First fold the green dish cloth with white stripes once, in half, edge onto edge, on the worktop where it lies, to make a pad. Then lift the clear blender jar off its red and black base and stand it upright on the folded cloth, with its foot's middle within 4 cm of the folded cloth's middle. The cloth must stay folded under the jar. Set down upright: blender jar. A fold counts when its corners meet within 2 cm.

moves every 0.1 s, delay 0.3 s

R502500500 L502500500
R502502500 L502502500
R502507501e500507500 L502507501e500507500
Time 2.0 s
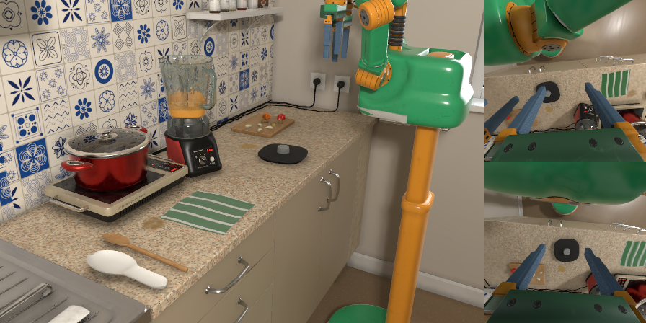C522 R584560649500600500448499414080e621514683 L569551607500600500449500414080e588517567

R501513501e500515500 L502513501e500514501
R502519501e500520500 L502519501e500519501
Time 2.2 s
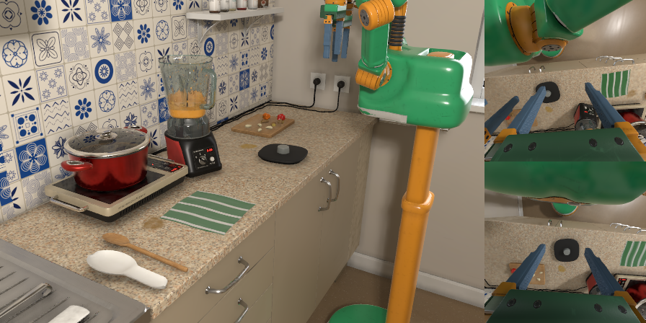C522 R584560649500600500448500414080e621514683 L569551607500600500449500414080e588517567

R502524500e500521501 L501524500e500522498
R502526500e500521502 L501525500e499523497
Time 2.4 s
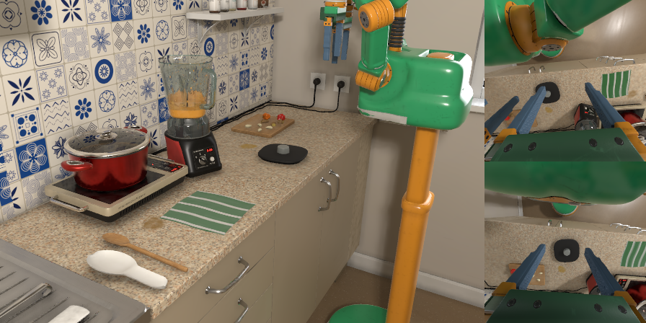C522 R584562649500600500448500414080e620515683 L569553607500600500449500414080e588518566

R501523501e500521501 L502522501e499521499
R501520501e500520500 L502520501e500520500
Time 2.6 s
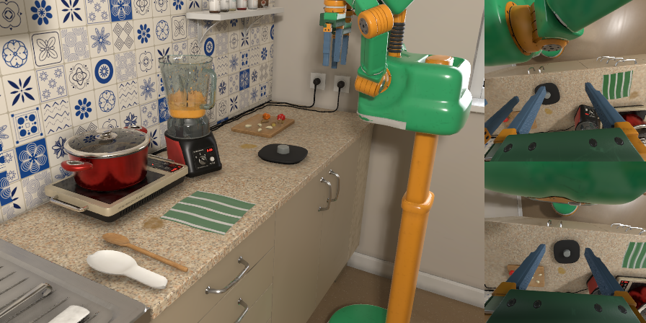C522 R584567649500600500448499414080e620519683 L569558607500600500449500414080e588522567

R502520501e500520500 L502520501e500520500
R502520500e500520500 L502520500e500520500
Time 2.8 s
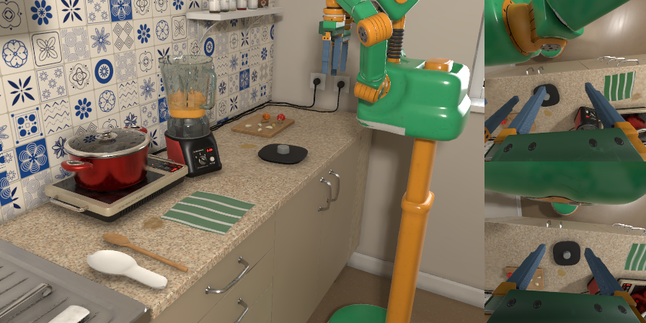C522 R584572649500600500448500414080e620524683 L569563607500600500449500414080e588527566

R502519500e500520500 L502519500e500520500
R502519500e500520500 L502519500e500520500
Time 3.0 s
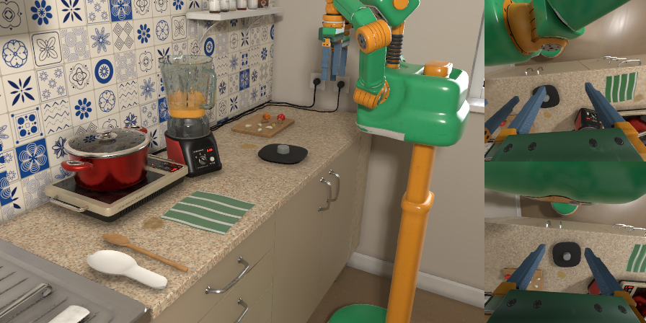C522 R584577649500600500448500414080e620528684 L569568607500600500449500414080e588531566

R502519501e500520500 L502519500e500520500
R502519501e500520500 L502519501e500520501
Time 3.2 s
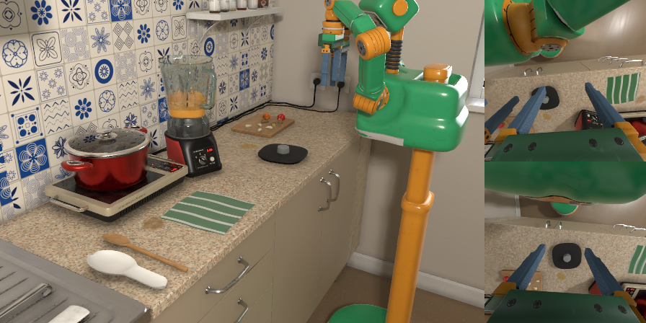C522 R584581649500600500448499414080e620533684 L569572607500600500449500414080e588536566

R502521501e500520500 L502520501e500520500
R501520500e500520499 L501519501e500520500
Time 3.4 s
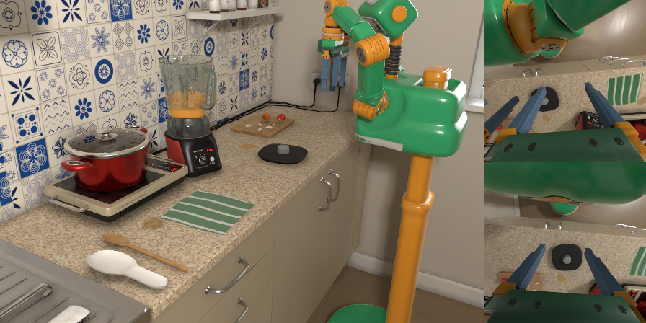C522 R584585649500600500448499414080e620537684 L569576606500600500449500414080e588540566

R501516500e500520498 L501516500e500519502
R502511500e500517497 L502511500e501516503
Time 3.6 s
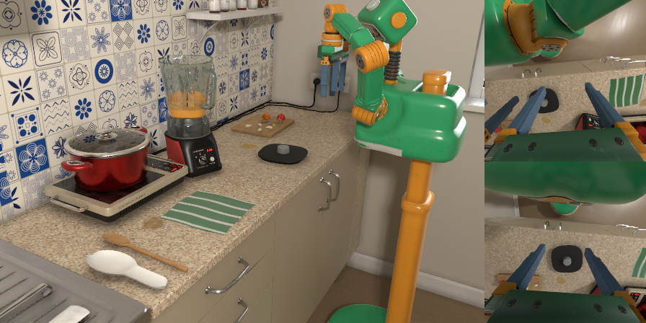C522 R584590649500600500448499414080e620541684 L569581607500600500449500414080e588544566

L502505501
hold
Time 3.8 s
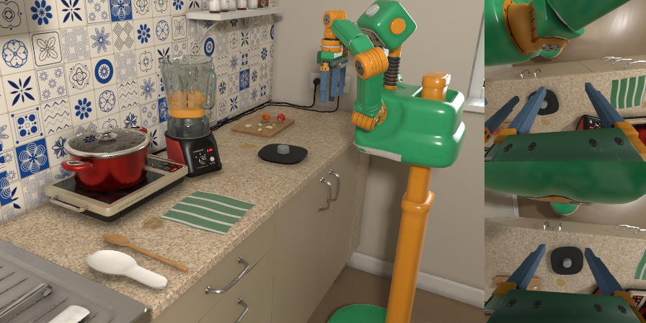C522 R584594649500600500448499414080e620546684 L569585607500600500449500414080e588549566

hold
hold
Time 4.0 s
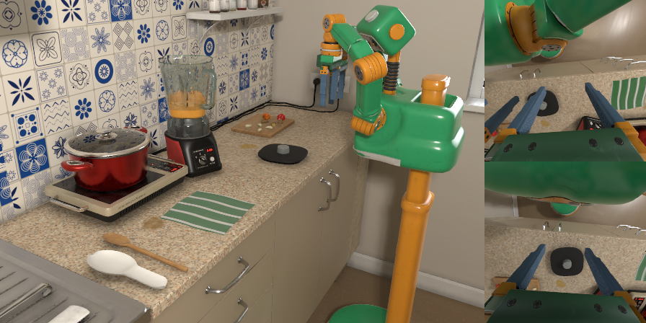C522 R584596649500600500448500414080e620550683 L569587607500600500449500414080e588552567

hold
L496504493501491499500e494506494
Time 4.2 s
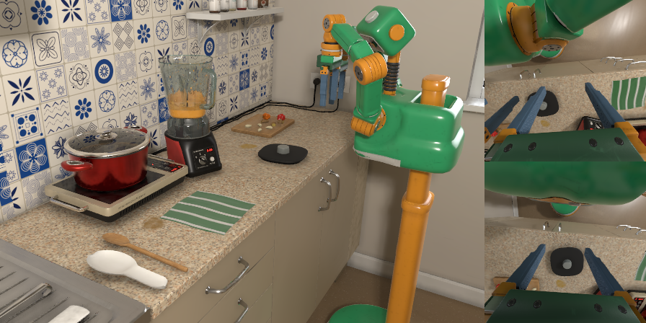C522 R585596649500600500448499414080e621550683 L569587607500600500449500414080e588553567

L489508486501482497500
L482511478502472495500
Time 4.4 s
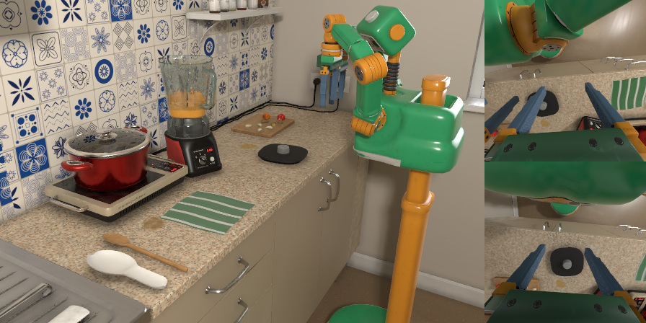C522 R585596649500600500448500414080e621550683 L569587607500600500449500414080e588553567

L477514473503464493500
L475516470502460493500
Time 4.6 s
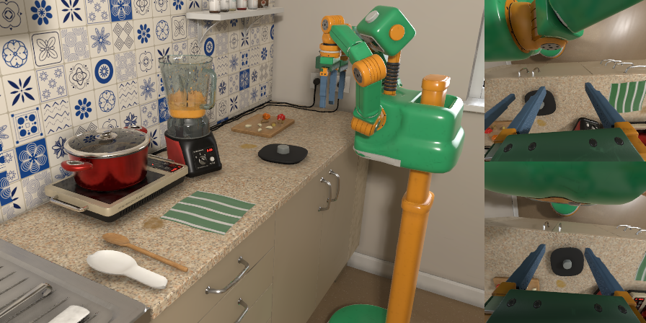C522 R585596650500600500448499414080e620550683 L568588605501600501457501410080e587554566

L474516469501459493500
L474515470502459494500e497510491
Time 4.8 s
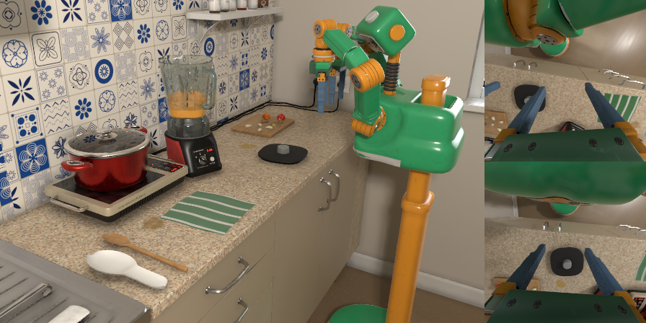C522 R585596649500600499448499414080e621550683 L563590600506600504479505402080e585556563

L474516471502459494500e498506494
L473516470502459494500e497505496
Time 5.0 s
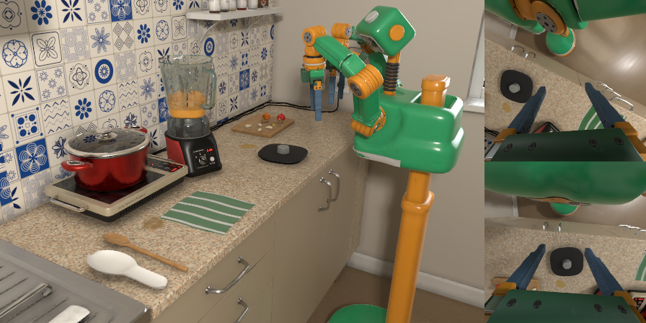C522 R584596649500600500448499414080e621550683 L556594593510599509510508401080e584560559

L471517469502458495497
L470518469502458496500
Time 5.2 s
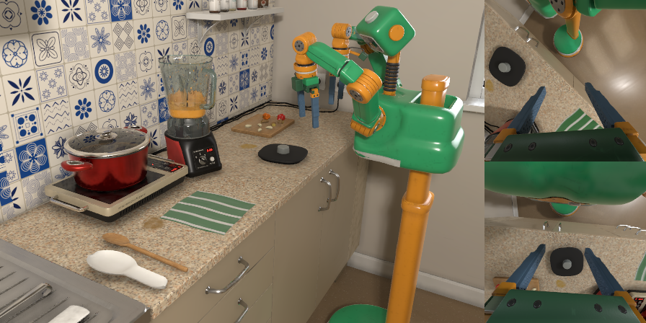C522 R584596649500600499448499414080e621550683 L550597586512598515539509409080e583562557

L470519469503458497496
L469519469503459498500
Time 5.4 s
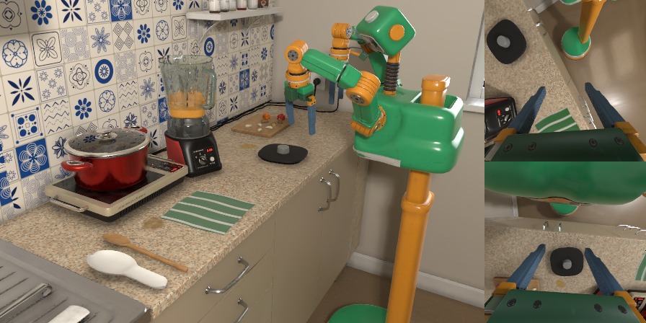C522 R585596649499600499448499414080e621550683 L544600580512597522566509425080e582564556

L468519468504458499496
L467520468504458500500
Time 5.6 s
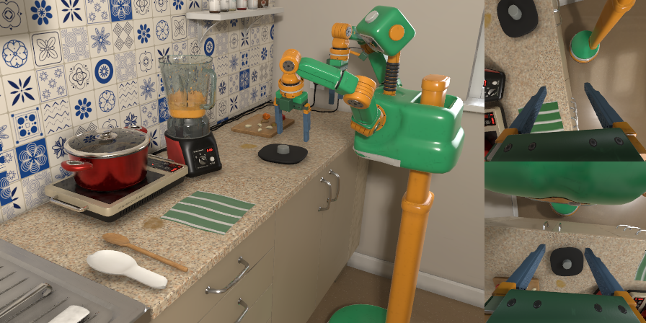C522 R584596649500600499448499414080e621550683 L537604573508596528586508450073e580566555

L466521467504458501495
L466522466504458503500
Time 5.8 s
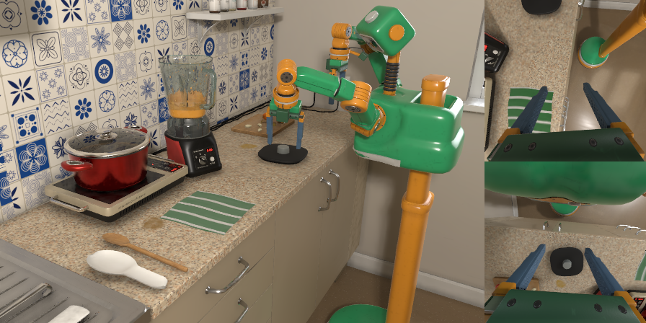C522 R584596649500600499448499414080e621550683 L530608566500594534597507479069e577569554

L466522465504458504493
L465522464504458505500
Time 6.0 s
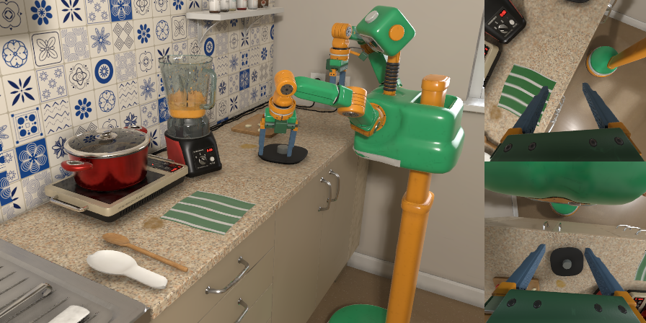C522 R585596649500600499448499414080e621550683 L522613559490592537599507510064e575572553

L465522463504458506494
L465522463504457506500
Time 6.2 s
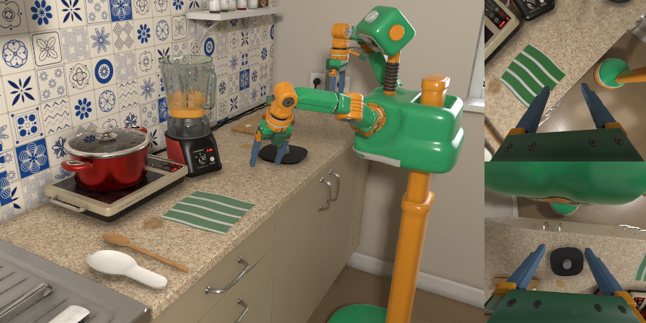C522 R584596649500600499448499414080e621550683 L514618552477590536591507540057e573576552

L466521463504458506494
L467521462504458506500
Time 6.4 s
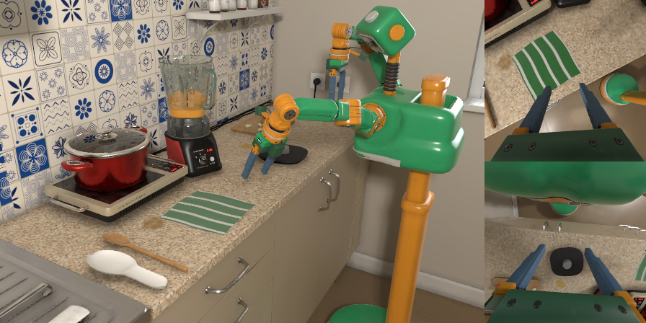C522 R585596649500600499448499414080e621550683 L507623544464588531575507566051e572579551

L470519463503461506497
L477515469502469506500
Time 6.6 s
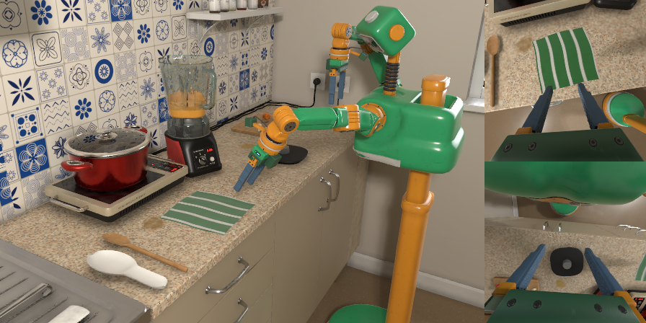C522 R585596649500600500448499414080e621550683 L499628537453585523551505586045e571582550

L486510476501477505500e485510507
R502500501 L493504486500487503500e489506506
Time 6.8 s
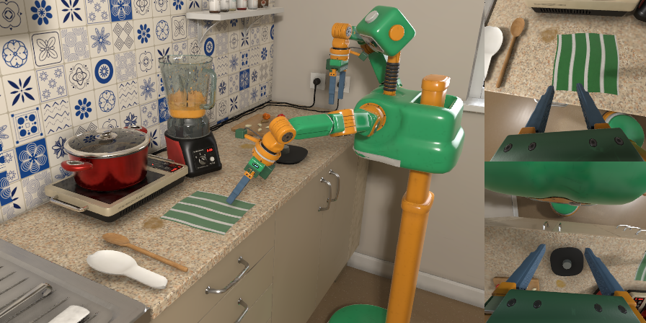C522 R585596649500600500448499414080e621550683 L492632529445583511523502597042e569586550

L499500495
hold
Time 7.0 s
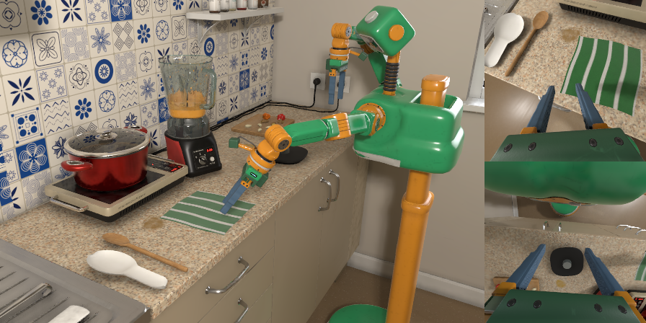C522 R584596649500600500448499414080e621550683 L487636524441581502503500600042e566589552

hold
hold
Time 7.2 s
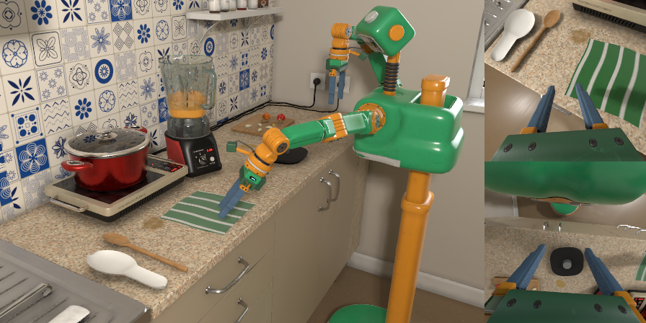C522 R584596649500600500448499414080e621550683 L486637521440580498496500600042e563590553

hold
L501507502500499501497
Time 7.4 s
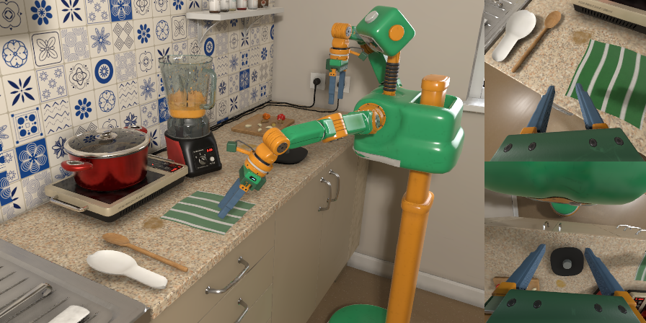C522 R584596649500600500448499414080e621550683 L486636521440580497496500600042e563590553

L499516503500499501492
L498522504500499502500
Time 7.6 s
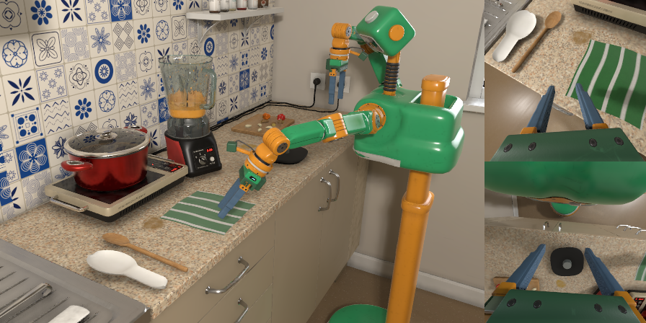C522 R584596649500600500448500414080e621550683 L486636521440580497496500600042e563590553

L498524504500499502500
L499521503500499502500
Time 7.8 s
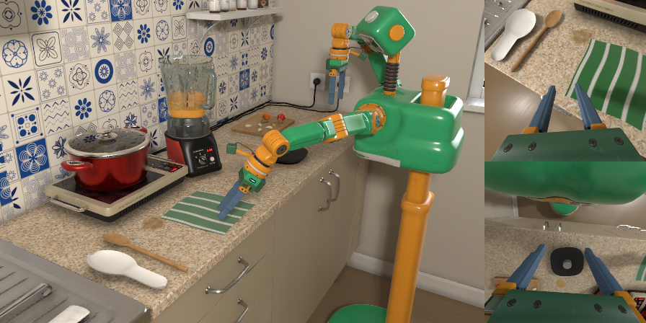C522 R584596649500600500448499414080e621550683 L485639521439579497495500600034e563591553

L500516502500498502500
L501508502
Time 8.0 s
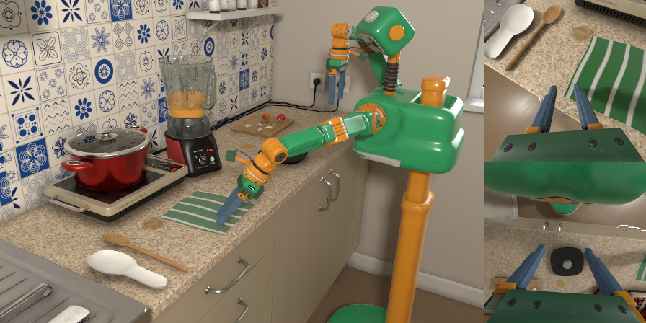C522 R584596649500600500448499414080e621550683 L484644522439579497494500600034e564593552

L502501502500500500497
L503499501
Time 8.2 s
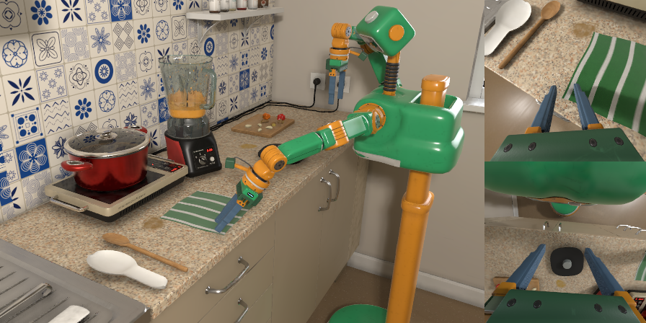C522 R584596649500600500448499414080e621550683 L483649522438578496493500600034e564595552

hold
hold
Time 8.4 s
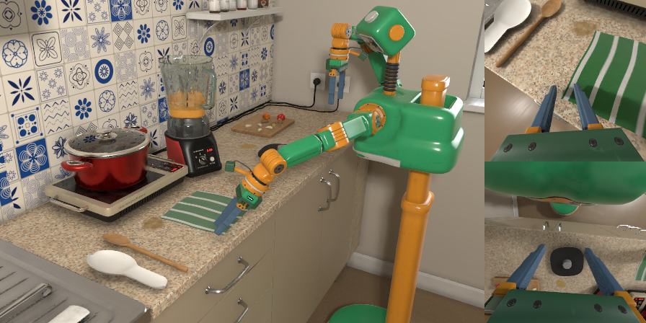C522 R584596649500600500448500414080e621550683 L483650522437578496492499600034e564596552

hold
hold
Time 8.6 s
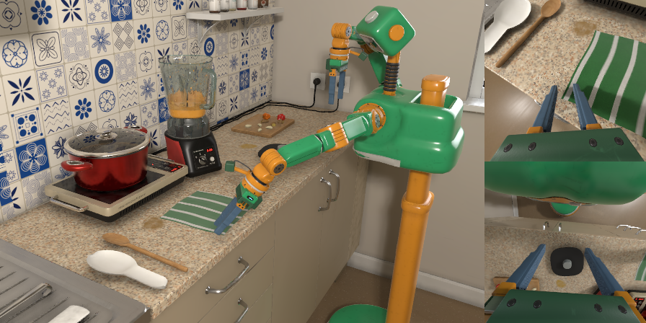C522 R584596649500600500448499414080e621550683 L483650522437578496493499600031e564596552

hold
L503502501
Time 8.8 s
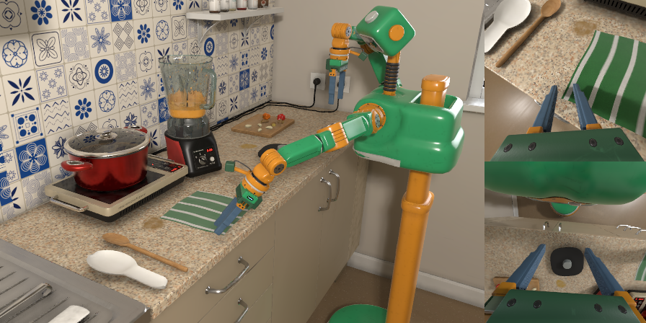C522 R584596649500600500448500414080e621550683 L483650522437578496493499600031e564597552

L504504501
L504505501
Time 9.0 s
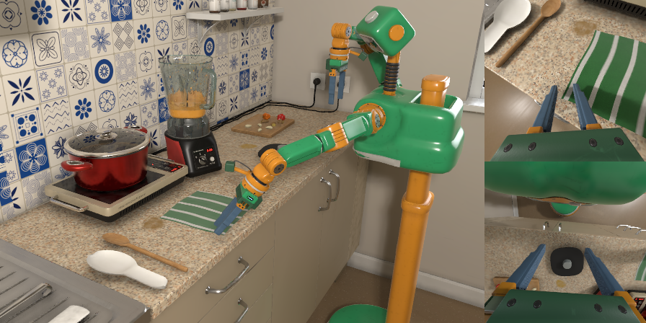C522 R584596649500600500448500414080e621550683 L483650522437578496493499600031e564597552

L503504501
L503505501
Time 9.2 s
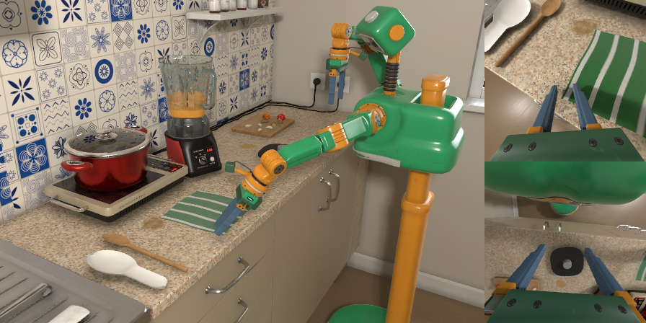C522 R584596649500600500448499414080e621550683 L483651522437578496493499600031e564597552

L503499501
hold
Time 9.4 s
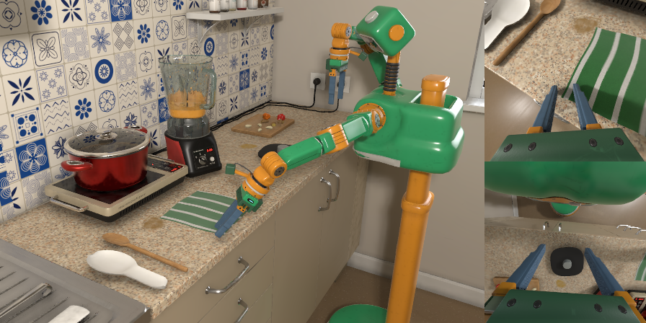C522 R584596649500600500448500414080e621550683 L483652522437578496493499600031e564598552

hold
hold
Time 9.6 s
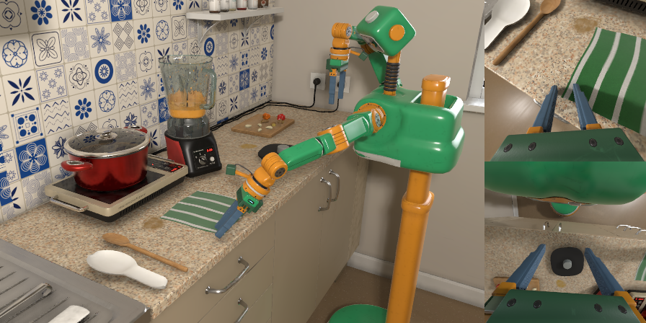C522 R585596650500600500448499414080e621550683 L483652522437577496493499600031e564598552

hold
hold
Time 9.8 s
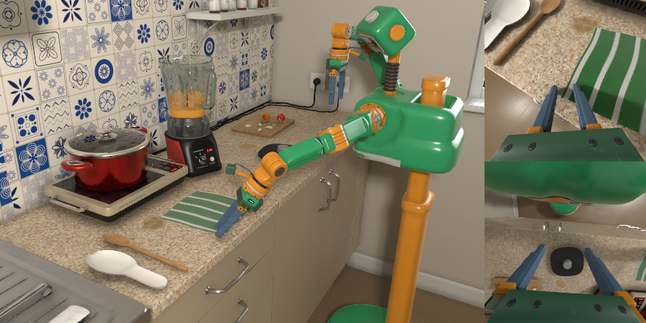C522 R584596649500600500448500414080e621550683 L483652522437578496493499600031e564598552

hold
L503500501
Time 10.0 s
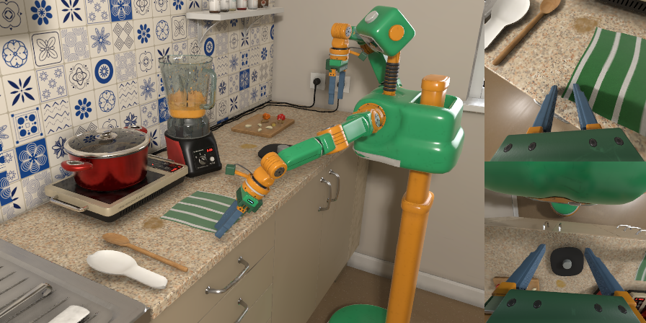C522 R584596649500600500448500414080e621550683 L483652522437578496493499600031e564598552

L503501501
L503502501
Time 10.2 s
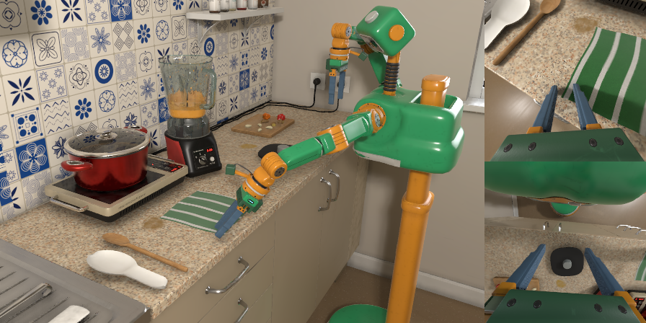C522 R584596649500600500448499414080e621550683 L483652522437578496493499600031e564598552

L503503501499500500495
hold
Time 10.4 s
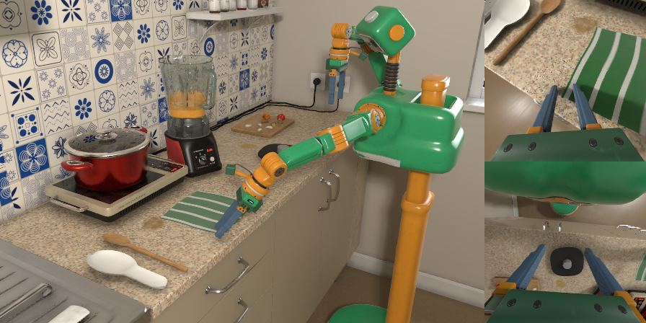C522 R584596649500600500448499414080e621550683 L483652522437578496493499600031e564598552

L503502500500500500494
hold
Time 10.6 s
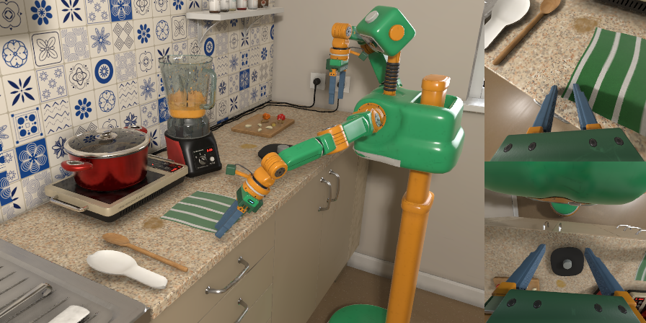C522 R585596650500600500448499414080e621550683 L483652522437577496493499600029e564598552

L502503500
L502503500499500499497
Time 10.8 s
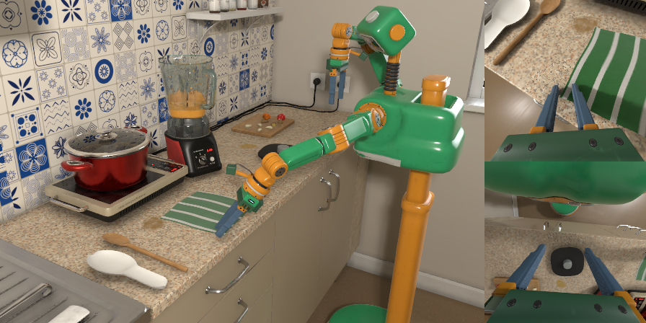C522 R585596650500600500448499414080e621550683 L483652522437577496493500600021e564598552

L502502500
hold
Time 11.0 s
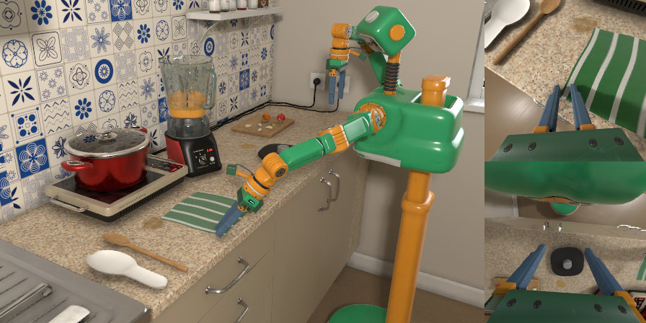C522 R585596650500600500448499414080e620550683 L484652522437577496493499600020e564599552

L502502500500500500496
hold
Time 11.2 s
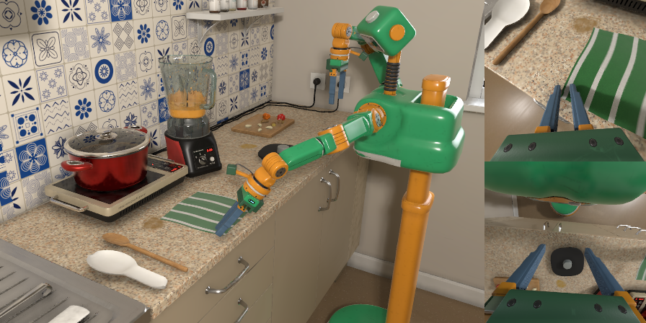C522 R585596650500600500448499414080e620550683 L484652522437577496493500600018e564598552

L502503500500500500486
hold
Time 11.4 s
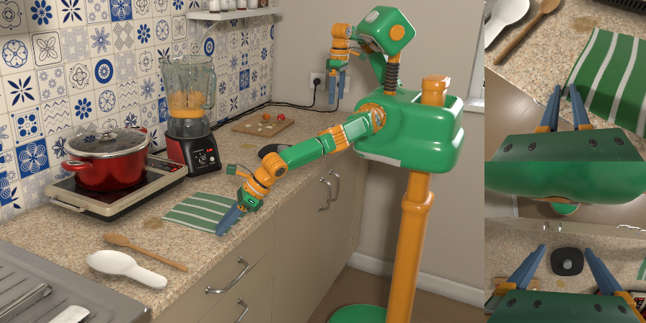C522 R585596650500600500448499414080e620550683 L484652522437578496493500600014e564598552

hold
L502502500
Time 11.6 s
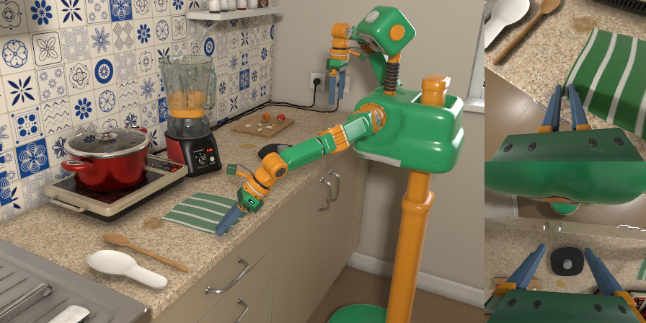C522 R585596650500600500448499414080e620550683 L484652522437577496493499600004e564598552

hold
hold
